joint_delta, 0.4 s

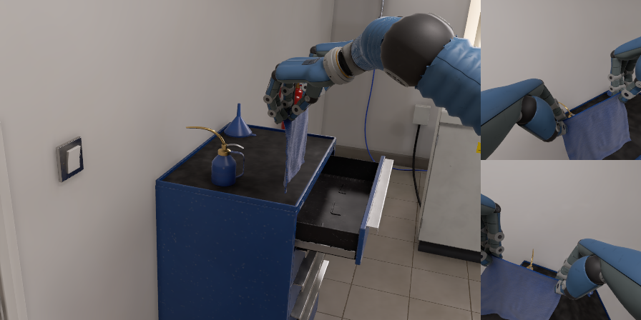R joints 78 82 121 107 71 56 -141, 720 -550 432, 34 16 -93, 94 -14 32, 0, tips 27 64 199, 36 86 201, 7 81 200, -22 81 194. L joints 119 -7 73 79 63 54 -80, 735 -328 432, 27 -30 -91, -94 13 -32, 0, tips 26 -63 198, 37 -85 201, 7 -80 198, -22 -81 194. Torso joints 334. Camera 411 1042 840, 30 -88 -37, -94 -33 4

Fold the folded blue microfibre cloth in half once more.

R506498496517498511516500t504536485i500477491m501489495 L505520499524506502499500t504467486i498524490m501507497
